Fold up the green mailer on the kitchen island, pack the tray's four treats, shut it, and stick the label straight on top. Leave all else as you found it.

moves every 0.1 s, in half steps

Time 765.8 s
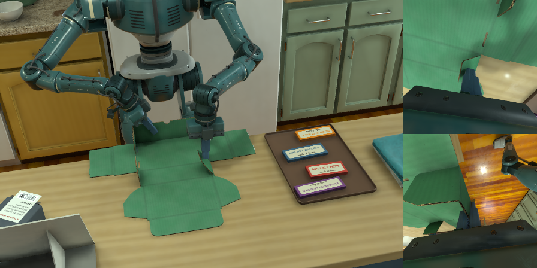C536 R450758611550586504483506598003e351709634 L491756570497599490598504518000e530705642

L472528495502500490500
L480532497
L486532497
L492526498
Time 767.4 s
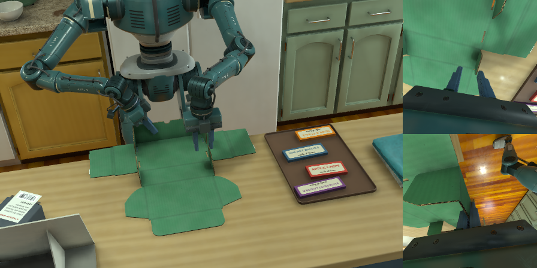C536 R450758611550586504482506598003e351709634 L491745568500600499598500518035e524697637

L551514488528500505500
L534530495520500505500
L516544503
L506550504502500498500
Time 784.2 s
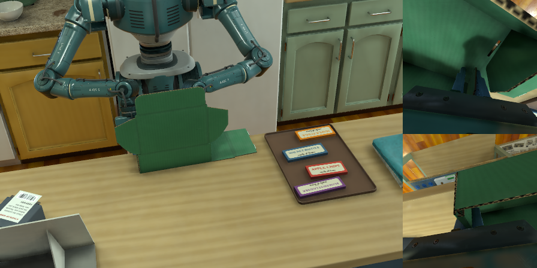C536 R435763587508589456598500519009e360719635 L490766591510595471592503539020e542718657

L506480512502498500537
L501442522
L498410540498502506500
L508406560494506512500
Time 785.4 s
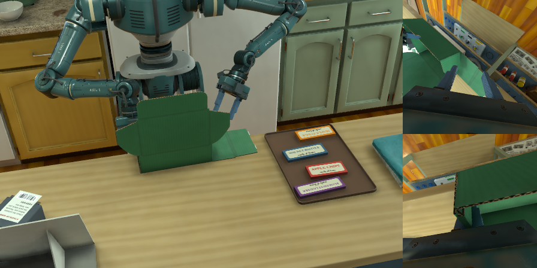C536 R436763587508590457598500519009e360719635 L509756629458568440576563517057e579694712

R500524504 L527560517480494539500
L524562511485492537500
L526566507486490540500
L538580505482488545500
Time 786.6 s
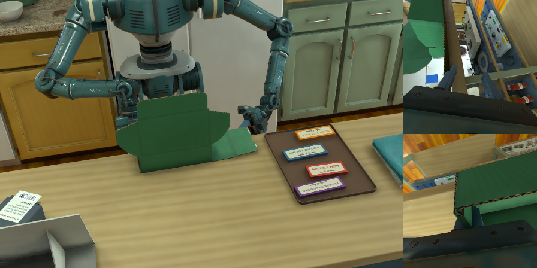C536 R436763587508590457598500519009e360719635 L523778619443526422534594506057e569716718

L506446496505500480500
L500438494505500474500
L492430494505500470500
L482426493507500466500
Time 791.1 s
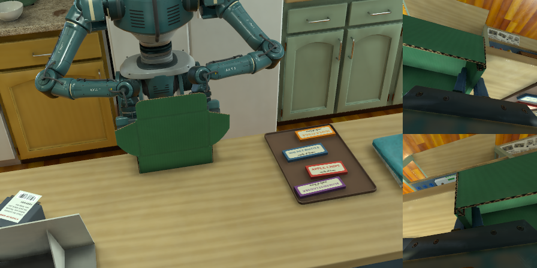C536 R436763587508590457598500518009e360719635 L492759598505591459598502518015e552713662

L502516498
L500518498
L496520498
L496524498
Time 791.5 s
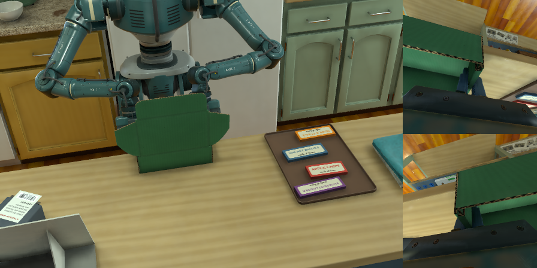C536 R435763587507590457598500517009e360719635 L493759598508591459598500518009e552713662

L496530496502500500497
L496540496502500500497
L496548496
L496556496
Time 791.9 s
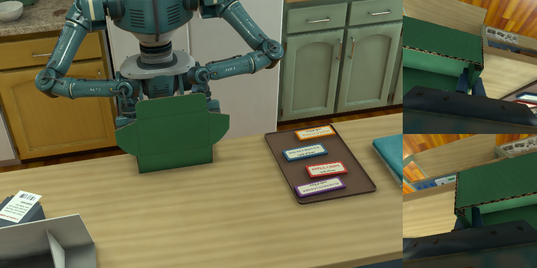C536 R435763587507590457598500517009e361719635 L493759598508591459598500518009e552714662

L496562496
L496566496
R500506494502500500500 L500506494502500500500
hold
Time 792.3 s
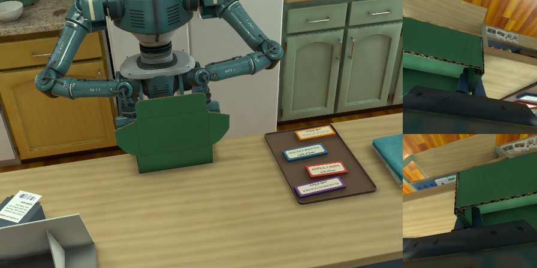C536 R435763587507590457598500517009e360719635 L493760598508590458598499518009e552714662

hold
hold
hold
R500502506 L498502502
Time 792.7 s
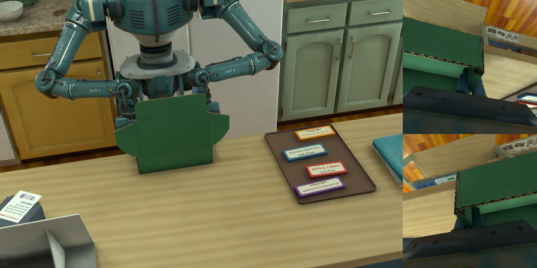C536 R435763586508590457598500517009e360719635 L493760597508590458598500518009e552714662

R500500508504498502500 L500498504504500500500
R508498502 L506496498
R518498495 L516496491
R533498483 L531496479
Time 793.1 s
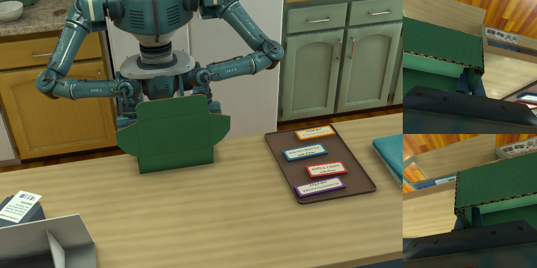C536 R436762587507591458599500517009e362719634 L494760597508591460598500517009e552713662

R543496476500498500500 L543494472
R551494472 L553496468
R557496470 L557500470
R555500472 L555504470
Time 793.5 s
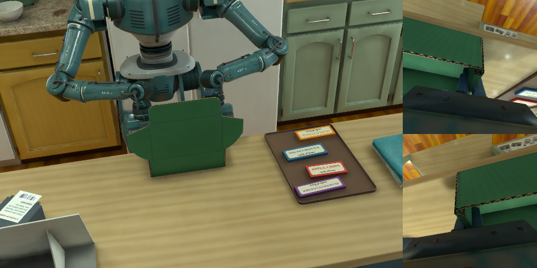C536 R447762581507591459599500517009e373719629 L505759591507591460599500517009e557710665

R551502476 L551508472
R539506481 L539510479
R527510487 L527510487
R512508494 L512510492
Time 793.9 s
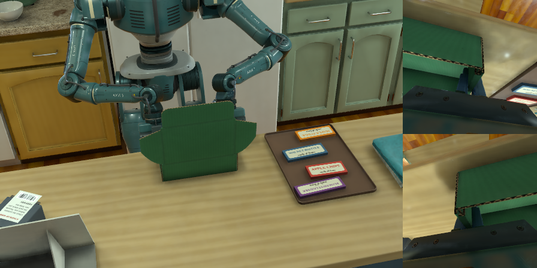C536 R455763577507591458599500517009e382719627 L513760587507591459599500517009e559709666

R504506500502498500500
hold
hold
R502504502504498500526 L502508500502498500526
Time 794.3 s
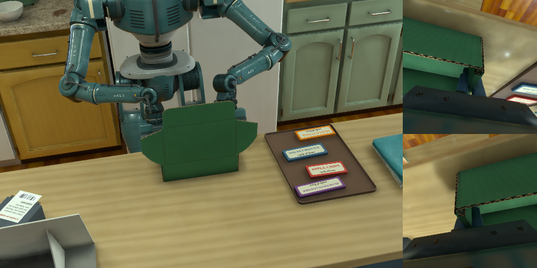C536 R456763576507590457599500517009e383719627 L514760586507591458599500517011e559709667

hold
hold
hold
hold
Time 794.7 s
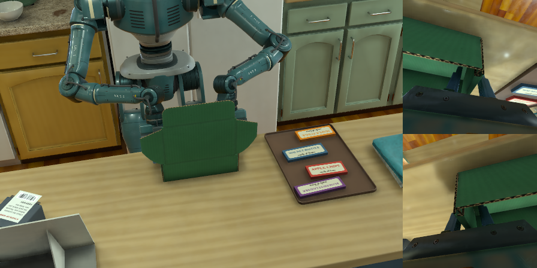C536 R456763576507591459598500518035e383719627 L514761586507591459598500517035e559709666

hold
hold
hold
R498486506 L498486510
R497462518 L495460526e514482505
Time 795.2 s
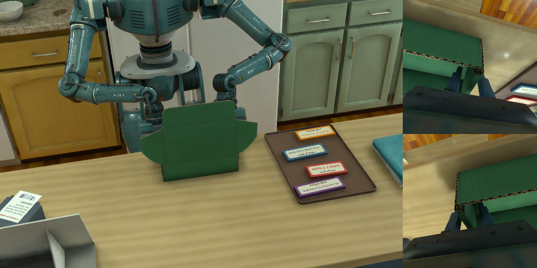C536 R456761577507591459598500518035e383719627 L514759588507591459598500517035e559709667

R493436534 L492434542502498500500e524472507
R484418547502500500500e478478487 L492420558504500500500
R466418559506500502500 L493422572510500500500
R443428568512500502500 L493432590516500503500
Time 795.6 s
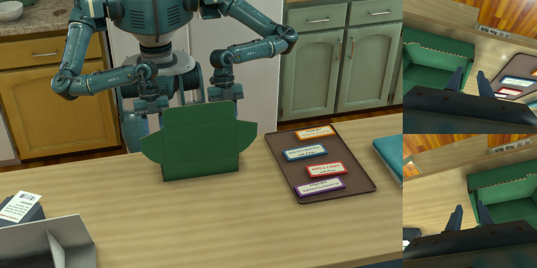C536 R451744588507592461598500518035e378715625 L512742601507593463598500518035e565703669

R429446571516500503500e440476504 L490444600522500503500
R421458571520500505500e426452497 L490452606524500503500
R417462573522502505500e416434497 L490452608526500505500
R417464575522502505500e414426503 L490452608526500505500e520466511
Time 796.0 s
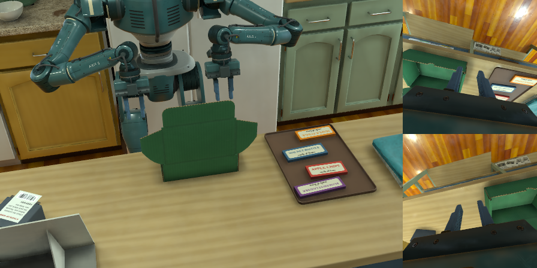C536 R434735604505596473598500518035e362706625 L509731623504598479598500517035e569698673

R417462575522500505500e413420513 L490458596524500503500e520450505
R415460575522500505500e411412525 L491466578520500503500e518450503
R425464567520502503500e423426531 L494480550514500503500e508468502
R442474552516502503500e445456532 L497492522
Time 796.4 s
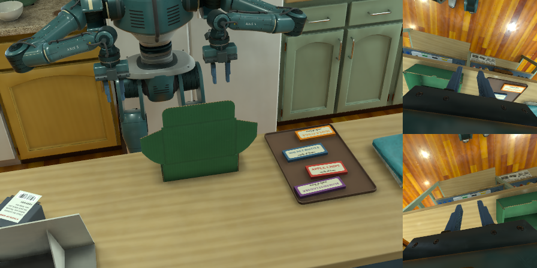C536 R417727618502599486599500517035e344690630 L508725638502599490598500517035e573689674

R463484533512500502500
R483492515
hold
hold
hold
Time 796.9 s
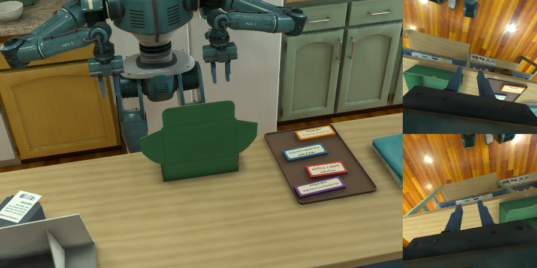C536 R414725621501600490598500517035e340687633 L508725638502600491598500517035e573689674

hold
hold
B504504492
B510511479
B517519464
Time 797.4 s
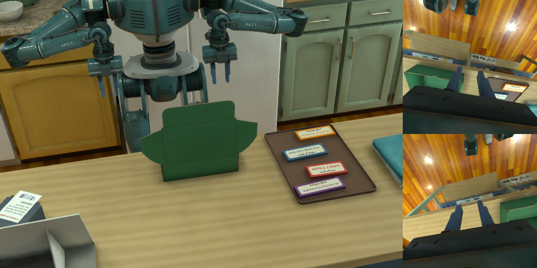C536 R413725621501599490599500515035e340687634 L508725635502600490599500515035e574689669

L504502498 B523525453
B528528444
B531530439
B530530440
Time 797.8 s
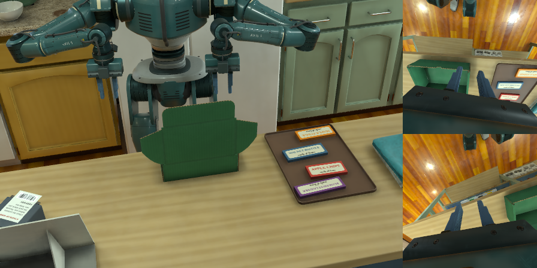C536 R413725618500599490600500501035e343687642 L509725619500600490600500501035e579689640

B528528444
B524525451
B518519462
B511511477
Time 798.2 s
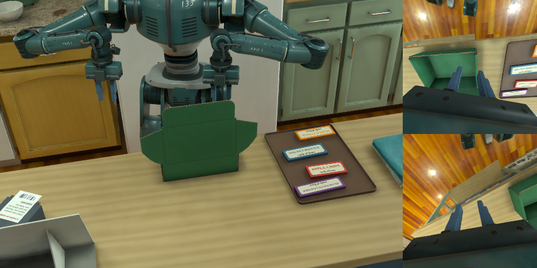C536 R412725614498600490599500485035e346687650 L506725600499600491599500485035e580689612

B504504491
hold
hold
hold
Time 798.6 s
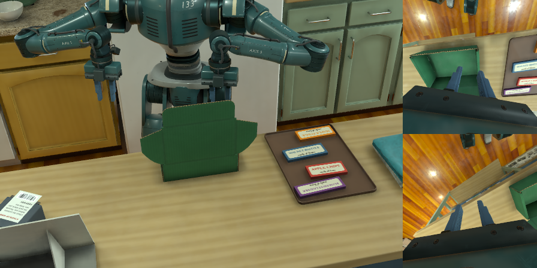C536 R411725614498600490598500482035e346687650 L505725598498600490598500482035e579689610

hold
hold
hold
L528508491500504500535
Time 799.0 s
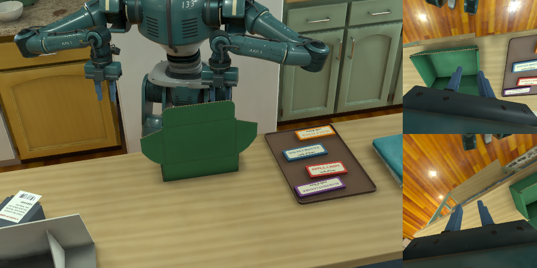C536 R411725614498600490598500482035e346687650 L505725598498600490598500482035e579689610

L559516480500510500500
L587522475502526498500
L601526474504544496500
L601526476504556496500
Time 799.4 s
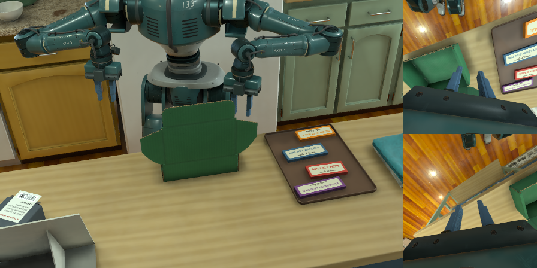C536 R412725614498600490598500482035e346687650 L525731592498600493591499460038e593684625

L595524480504562496500
L591524485504564496500
L584526489502564496500
L586526489502564494500
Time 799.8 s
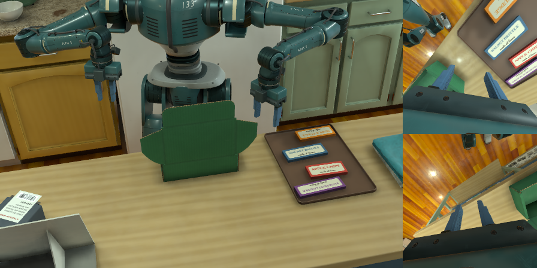C536 R411725614498600490598500482035e346687650 L542735590498600496567499426069e601676641

L591526485504562494500
L601526480504558496500
L603526476504550496500
L585522481502532496500
